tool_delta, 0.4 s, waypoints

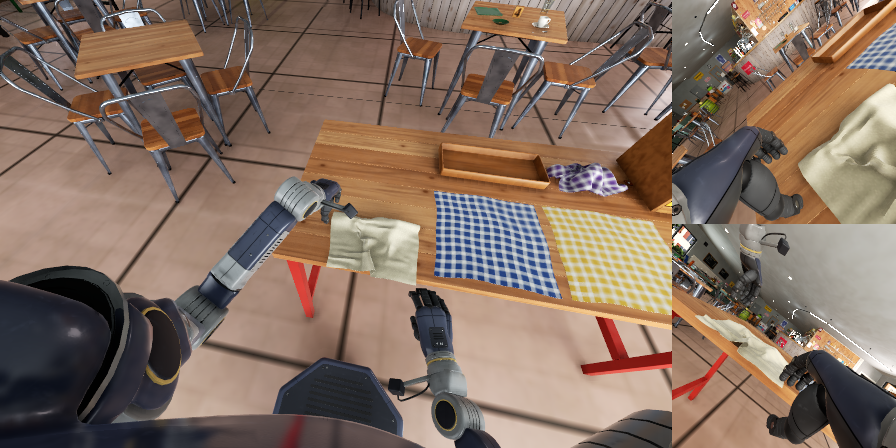R 200 648 198, 0 76 65, 0 -65 76, 50, tips 15 14 124, 21 79 125, 4 79 125, -13 80 121, -27 81 109. L -15 559 452, 4 99 13, -33 14 -93, 60, tips 15 -10 124, 21 -84 125, 4 -85 125, -12 -85 122, -27 -86 109. Base. Head 12 54. Camera 661, 0 81 58, 100 0 0

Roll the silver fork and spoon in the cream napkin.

R498510506500500500498t500502500i500500500m500499500r500499500l500500500 L508526509509500501494t500495500i500503500m500502500r500503500l500503500 E499500
